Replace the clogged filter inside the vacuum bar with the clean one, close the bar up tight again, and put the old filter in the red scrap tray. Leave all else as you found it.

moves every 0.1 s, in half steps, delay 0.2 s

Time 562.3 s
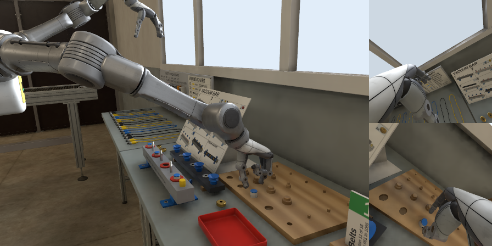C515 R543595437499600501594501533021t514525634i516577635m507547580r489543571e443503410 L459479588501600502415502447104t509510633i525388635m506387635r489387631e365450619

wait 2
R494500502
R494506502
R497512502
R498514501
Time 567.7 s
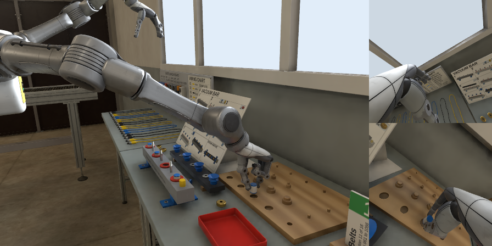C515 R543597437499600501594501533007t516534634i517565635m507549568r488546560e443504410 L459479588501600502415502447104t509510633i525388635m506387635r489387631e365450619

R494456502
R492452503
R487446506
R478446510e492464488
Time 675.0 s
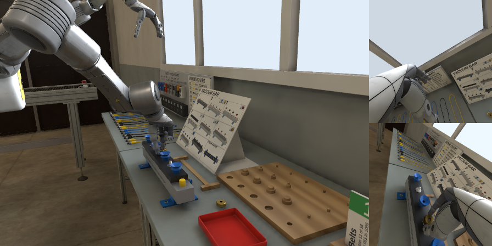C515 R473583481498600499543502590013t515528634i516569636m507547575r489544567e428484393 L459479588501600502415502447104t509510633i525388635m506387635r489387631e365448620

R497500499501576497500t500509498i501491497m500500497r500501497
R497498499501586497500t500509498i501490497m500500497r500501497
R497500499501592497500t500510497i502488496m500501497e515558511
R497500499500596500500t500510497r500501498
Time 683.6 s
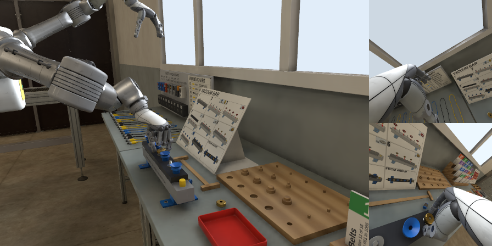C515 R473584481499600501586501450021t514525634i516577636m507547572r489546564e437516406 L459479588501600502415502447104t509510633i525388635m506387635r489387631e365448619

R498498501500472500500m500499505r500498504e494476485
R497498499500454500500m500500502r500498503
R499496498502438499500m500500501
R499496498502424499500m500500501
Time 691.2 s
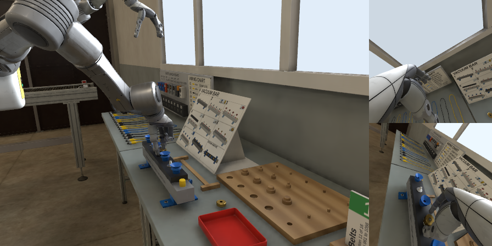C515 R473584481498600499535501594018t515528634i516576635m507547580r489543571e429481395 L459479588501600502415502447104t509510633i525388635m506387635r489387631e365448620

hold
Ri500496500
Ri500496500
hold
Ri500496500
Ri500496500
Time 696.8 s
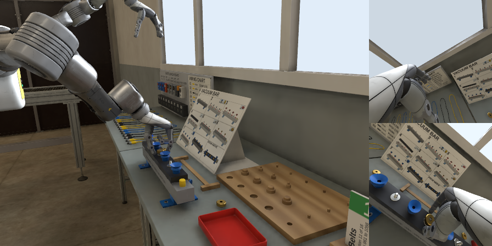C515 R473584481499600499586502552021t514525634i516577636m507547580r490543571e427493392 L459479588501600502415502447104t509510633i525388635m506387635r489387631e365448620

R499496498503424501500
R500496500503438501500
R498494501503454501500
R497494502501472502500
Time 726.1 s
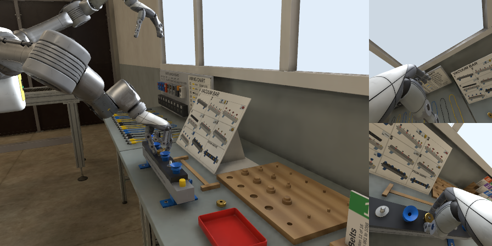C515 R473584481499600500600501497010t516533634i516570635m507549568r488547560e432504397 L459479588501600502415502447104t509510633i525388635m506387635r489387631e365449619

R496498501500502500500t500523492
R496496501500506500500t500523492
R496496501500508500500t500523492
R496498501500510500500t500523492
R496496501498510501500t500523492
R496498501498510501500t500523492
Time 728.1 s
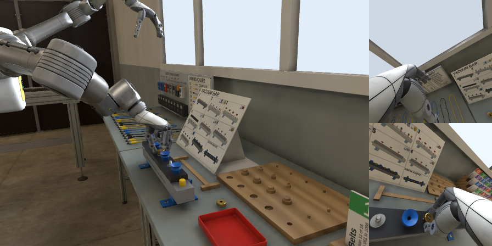C515 R473584481499600500598501479010t516533634i516570635m507549568r488547560e434508400 L459479588501600502415502447104t509510633i525388635m506387635r489387631e365449619

R496498501500510500500t499523492
R494498499500510500500t499523492
Rt499523492
Rt499523492
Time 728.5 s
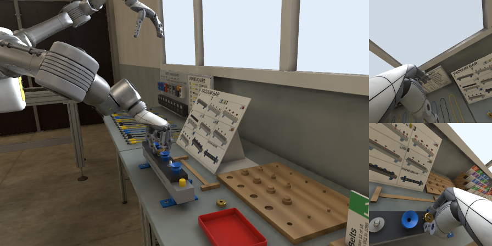C515 R473584481499600501596501473010t516533634i516570635m507549568r488547560e435509401 L459479588501600502415502447104t509510633i525388635m506387635r489387631e365449619

Rt499523492
Rt499523492
R497498499500500500500t499523492
Rt499523492
Rt499523492
Rt499523492
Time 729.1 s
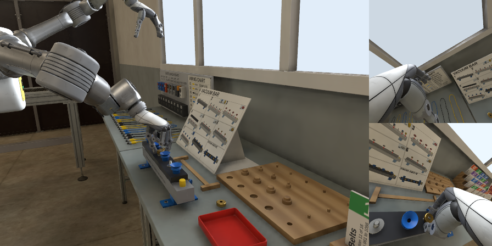C515 R473584481499600501596501473010t516533634i516570635m507549568r488547560e435509401 L459479588501600502415502447104t509510633i525388635m506387635r489387631e365449619

R497498499500500500500t499523492
Rt499523492
Rt499523492
Rt499523491
Rt499523491
Rt499512497i502488497
Rt500501500i500501500
Rt500500501
Rt500499500
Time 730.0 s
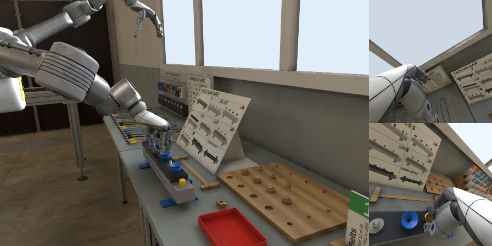C515 R473584480499600501597501474011t515532634i516570635m507549568r488547560e435509401 L459479588501600502415502447104t509510633i525388635m506387635r489387631e365449619

Ri500500499
Ri500501500
Rt500499500
hold
Ri500499500
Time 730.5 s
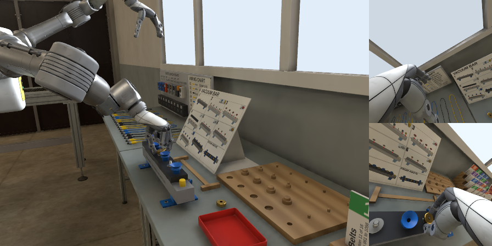C515 R473584480499600501596501473015t515530634i516573635m507549568r488547560e435509401 L459479588501600502415502447104t509510633i525388635m506387635r489387631e365449619

Rt500499500m500499503r500499503
Rm500499506r500498505
Rt500499500
Rt500499500m500500502
Rt501503500i500498500m499500508r501498507
Rt501505500i500496500
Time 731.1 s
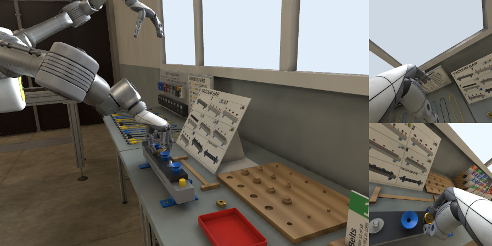C515 R473584480499600501596501473015t515529634i516573635m507548573r488545565e435509401 L459479588501600502415502447104t509510633i525388635m506387635r489387631e365449619

Rm500500506
Rt500501500i500499500
Rt501509497i502491497m500500499r500500499
Rt502519494i503481494m500500496r500500497
Rt502525491i504476491
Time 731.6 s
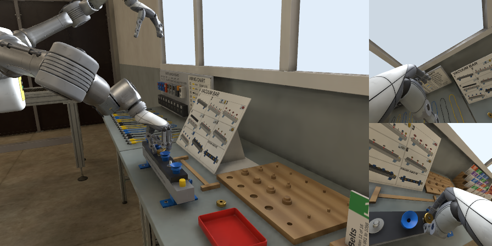C515 R473584480499600501596501473011t515532634i517571635m507547579r489543571e435509401 L459479588501600502415502447104t509510633i525388635m506387635r489387631e365449619

Rt502524492m500500497r500500497
R497496502500502500500t502524492i503477492m500500497r500500497
R497496502500506500500t502524492m500500497r500500497
R496496501499510498500t502524492m500500497r500500497
R496496501499510498500t502524492m500500497r500501497
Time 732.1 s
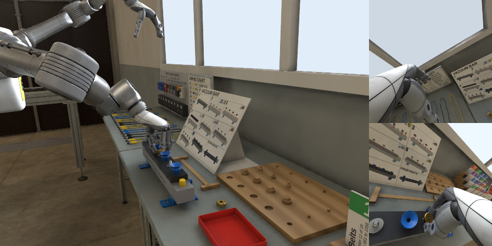C515 R473584480499600501596501473010t516533634i517570635m507547575r489543566e435510401 L459479588501600502415502447104t509510633i525388635m506387635r489387631e365449619

R497496502500508500500t502524492m500500497r500501497
R497496502500506500500t502523492m500500497r500501497
R497496502500504500500t502523492m500500497r500501498
Rt502523492m500501498
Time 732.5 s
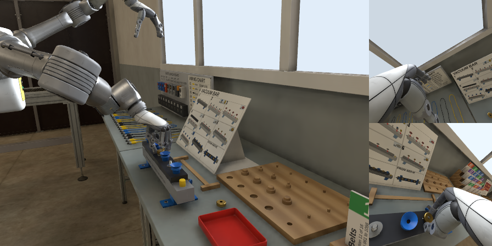C515 R473584480499600501594501467009t516533634i516570635m507547571r489544563e436511402 L459479588501600502415502447104t509510633i525388635m506387635r489387631e365449619

Rt502523492m500501498r499502499
Rt502523492
Rt502523492
Rt502523492
Rt502523492
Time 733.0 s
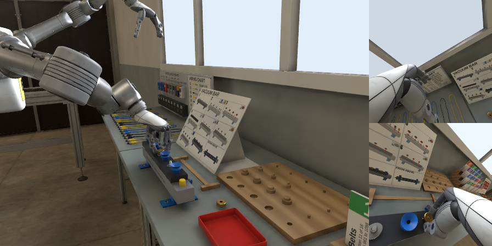C515 R473584480499600500594501465010t516533634i516570635m507548567r488547560e436511403 L459479588501600502415502447104t509510633i525388635m506387635r489387631e365449619

Rt502523492
Rt502523492
Rt502523492
Rt502523492
R497496502500502500500t501523492
R497498502500504500500t501523492
R497498502500506500500t501523492
R498498504500506500500t501523492
R498498504500506500500t501523492
R497498502500506500500t501523492
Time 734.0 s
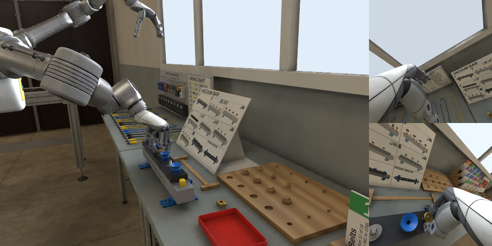C515 R473584480499600500593501462010t516533634i516570635m507548567r488547560e436512403 L459479588501600502415502447104t509510633i525388635m506387635r489387631e365449619

R497498502500508500500t501523492
R498498504500508500500t501523492
Rt501523492
Rt501523492
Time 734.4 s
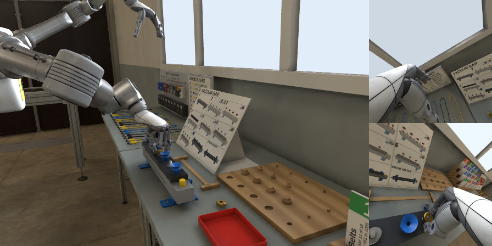C515 R473584480499600500591501458010t516533634i516570635m507548567r488547560e437513404 L459479588501600502415502447104t509510633i525388635m506387635r489387631e365449619

Rt501523492
Rt501523492
Rt501523492
R498498504499502498500t501523492
R498498504499504498500t501523492
R498498504500506500500t501523492
R499496503500508500500t501523492
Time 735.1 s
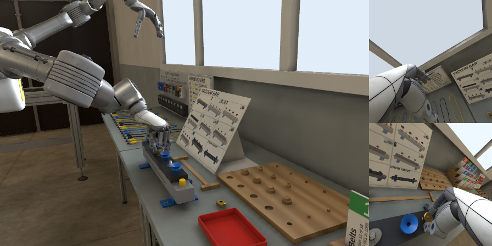C515 R473584480499600500590500457010t516533634i516570635m507548567r488547560e437514405 L459479588501600502415502447104t509510633i525388635m506387635r489387631e365449619

R499496503500508500500t501523492
R499498503500508500500t501524491
R499498503502506499500t501524491
R498496504502506499500t501524491
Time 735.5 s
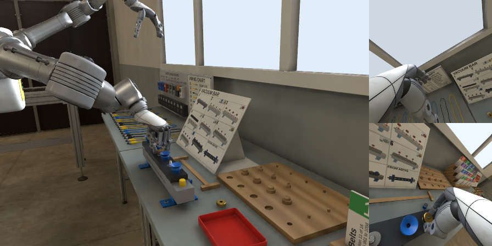C515 R473584480499600500588501453010t516533634i516569635m507548567r488547560e437514406 L459479588501600502415502447104t509510633i525388635m506387635r489387631e365449619

R498496504500506500500t501524491
Rt501524491
Rt501524491
Rt501524491
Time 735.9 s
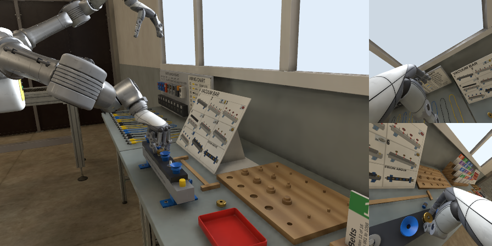C515 R473584480499600500586501450010t516533634i516569635m507548567r488547560e438515406 L459479588501600502415502447104t509510633i525388635m506387635r489387631e365449619

Rt501524492
R498498501500500500500t501524492
Rt501524492
Rt501524491
Rt501524491
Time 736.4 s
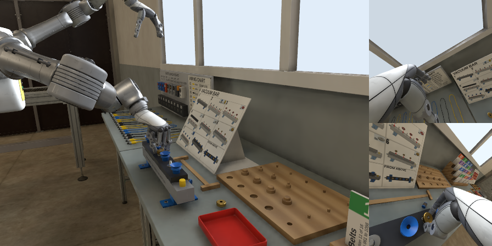C515 R473584480499600500587501450010t516533634i516569635m507548567r488547560e438515406 L459479588501600502415502447104t509510633i525388635m506387635r489387631e365449619

Rt500515496i502487496
Rt500502500i500498500
Rt500499500i500501500
R497498502
Rt500500499i500501500
Rt500500499
Rt499497500i500503500
Rt499492500i500507500m500499505r500498504
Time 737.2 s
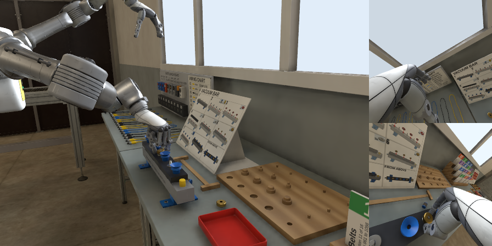C515 R473584480499600500586501450014t515530634i516572635m507548567r488547560e438515406 L459479588501600502415502447104t509510633i525388635m506387635r489387631e365449619

Rt499493500i500507500m500498508r501497507
Rt499496500i500504500m500498508r501497507
Ri500499500m500500507r500499506
Ri500499500m500501505r500500504
hold
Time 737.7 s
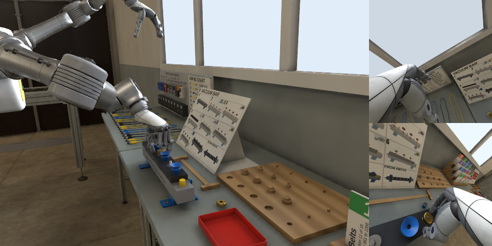C515 R473584480499600500586501450023t514523634i516579635m507546576r489543568e438515406 L459479588501600502415502447104t509510633i525388635m506387635r489387631e365449619

hold
R498494501t500499500i500501500r500500501
R499490503
R499482503
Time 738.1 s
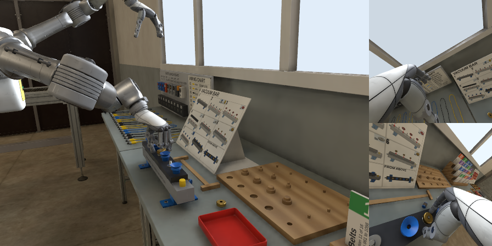C515 R473584480499600500586501450023t514523634i516578635m507547580r489543571e438515406 L459479588501600502415502447104t509510633i525388635m506387635r489387631e365449619

R499476503
R498470501501498497500
R497466502499496498500
R496462508500492500500
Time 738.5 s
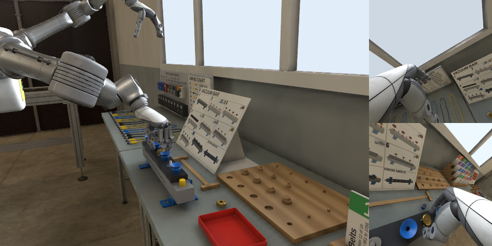C515 R473580480499600500587501450024t514522634i516579635m507547580r489543571e438513406 L459479588501600502415502447104t509510633i525388635m506387635r489387631e365449619

R495462518500488500500
R496470532500484500500
R493480546500480500500
R491490557500476500500
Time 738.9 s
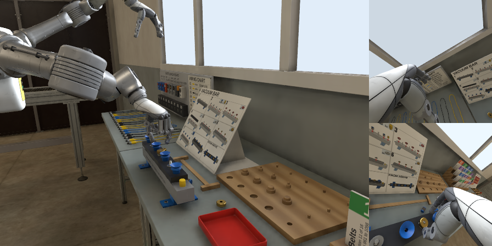C515 R473573484499600500590500457024t514522634i516579635m507547580r489543571e439510407 L459479588501600502415502447104t509510633i525388635m506387635r489387631e365449619

R490496563500474500500
R489498566500474500500e522516538
R491498567500472500500
R490498570502470499500
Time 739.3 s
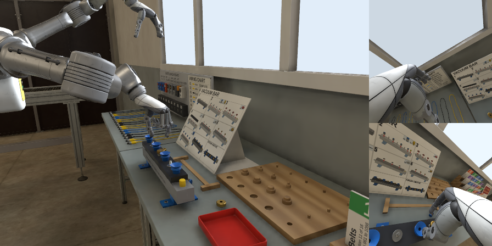C515 R472572496499600499596501474024t514522634i516579635m507547580r489543571e443514414 L459479588501600502415502447104t509510633i525388635m506387635r489387631e365449619

R490498573502468499500
R488496574502468499500
R489496576501466502500
R492496576501466502500
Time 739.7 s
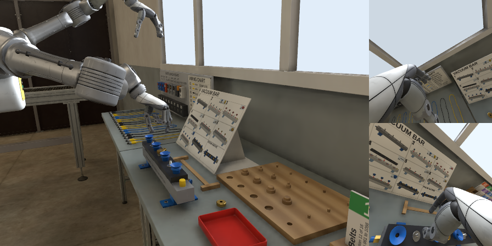C515 R470572511500600499600500495024t514522634i516579635m507547580r489543571e447517422 L459479588501600502415502447104t509510633i525388635m506387635r489387631e365448619

R492496576502468499500e517506546
R491496574502470499500
R491496574502470499500
R491504572503472501500
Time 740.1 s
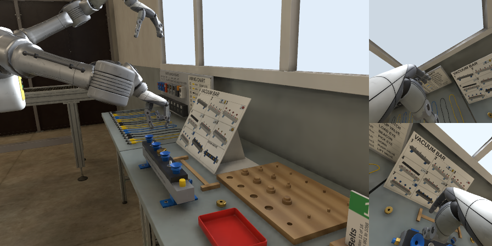C515 R469572526499600499598501519024t514522634i516579635m507547580r489543571e450519432 L459479588501600502415502447104t509510633i525388635m506387635r489387631e365448619

R492514569503472501500
R494526562502476499500
R500534556502478499500
R500540549502482499500e502520535
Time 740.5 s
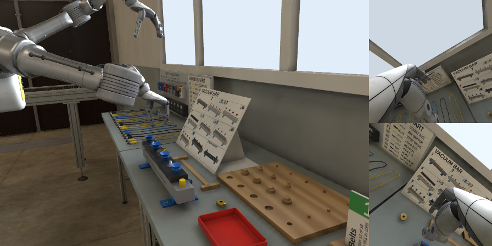C515 R468575541499600499593501537024t514522634i516579635m507547580r489543571e452522441 L459479588501600502415502447104t509510633i525388635m506387635r489387631e365448619

R498542543502484499500
R497546534502488499500
R495550525501492502500
R497548514
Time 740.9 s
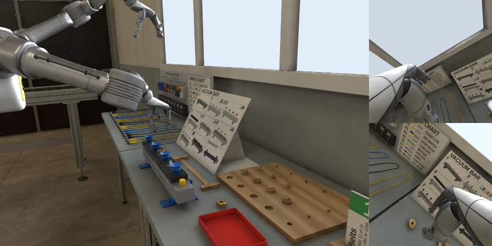C515 R468584550500600499588501548024t514522634i516579635m507547580r489543571e452527448 L459479588501600502415502447104t509510633i525388635m506387635r489387631e365449619

R497544507
R498538501
R497534499
R496528498
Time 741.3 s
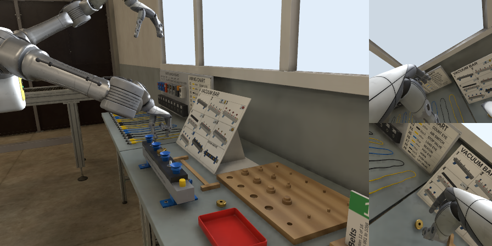C515 R468593552499600499587502549024t514522634i516579635m507547580r489543571e450532450 L459479588501600502415502447104t509510633i525388635m506387635r489387631e365448619

R496522498
R496514498
R497508499
Re502498503
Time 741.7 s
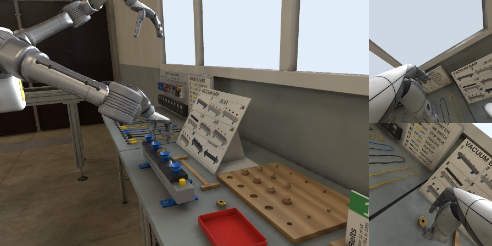C515 R468598551499600499587501549024t514522634i516579635m507547580r489543571e449535449 L459479588501600502415502447104t509510633i525388635m506387635r489387631e365448619

hold
hold
hold
R498500501
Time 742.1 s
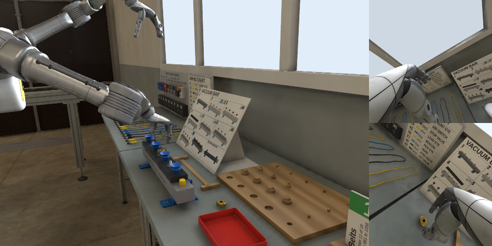C515 R468599551499600499587501549024t514522634i516579635m507547580r489543571e449535449 L459479588501600502415502447104t509510633i525388635m506387635r489387631e365449619

R498502501
R497506502
R497508502
R498510504
R498510504
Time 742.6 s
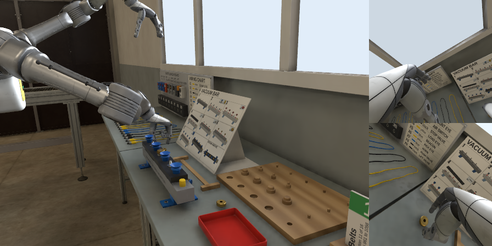C515 R468600552499600499587501549024t514522634i516579635m507547580r489543571e449536450 L459479588501600502415502447104t509510633i525388635m506387635r489387631e365449619

R498510504
R498510501
R498510501
R498510501
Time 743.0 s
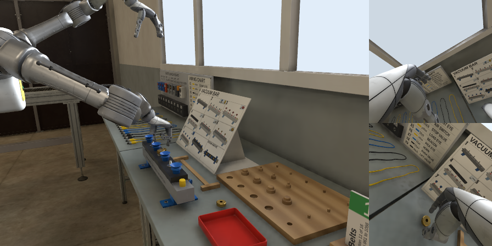C515 R468603552499600499587501549024t514522634i516579635m507547580r489543571e448537451 L459479588501600502415502447104t509510633i525388635m506387635r489387631e365449619

R498510501
R498510501
R497510499
R497508499
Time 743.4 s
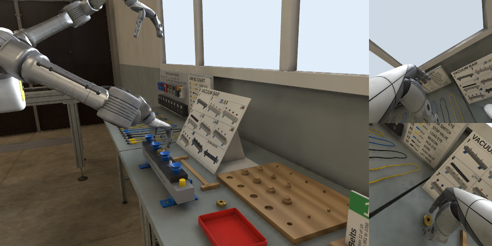C515 R468606553499600499587501549024t514522634i516579635m507547580r489543571e447539451 L459479588501600502415502447104t509510633i525388635m506387635r489387631e365449619

R497506499
hold
hold
hold
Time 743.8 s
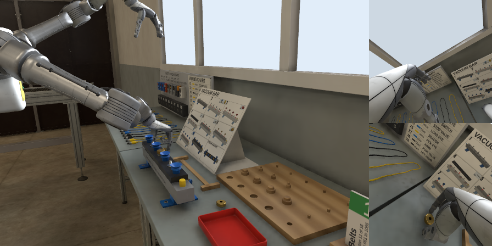C515 R468607552499600499587501549024t514522634i516579635m507547580r489543571e447540451 L459479588501600502415502447104t509510633i525388635m506387635r489387631e365449619

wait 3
R498496501
hold
R498498501
hold
hold
R499498498t501504500i500496500
R501500497
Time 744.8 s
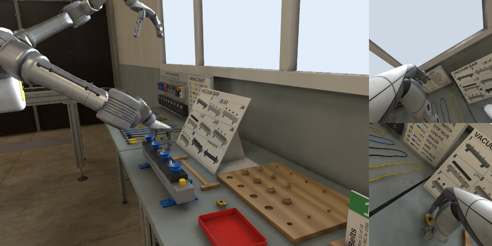C515 R468607553499600499587501549024t514522634i516579635m507547580r489543571e447540451 L459479588501600502415502447104t509510633i525388635m506387635r489387631e365449619

Rt501504500i500496500
Rt501503500i500496500
Rt501503500i500496500
Ri500495500
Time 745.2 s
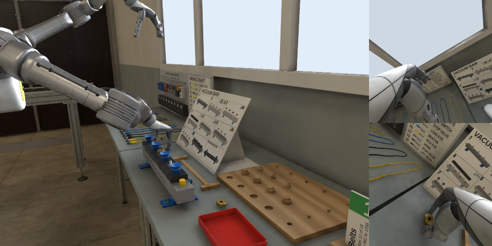C515 R468607552499600499587501549018t515527634i516575635m507547580r489543571e447540451 L459479588501600502415502447104t509510633i525388635m506387635r489387631e365449619

Rt500503500i500495500
Rt500503501i500495500
Ri500494500
Rt500501500i501497499
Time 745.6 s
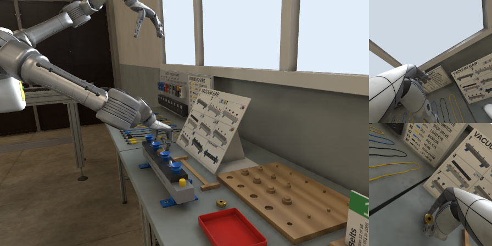C515 R469607552499600499587501549014t515530634i516571636m507547580r489543571e447540451 L459479588501600502415502447104t509510633i525388635m506387635r489387631e365449619

Rt500505498i501493498m500500499r500500499
Rt501510497i502489497m500500496r500500497
Rt501511497
Rt501511497i502488497m500500497r500500497
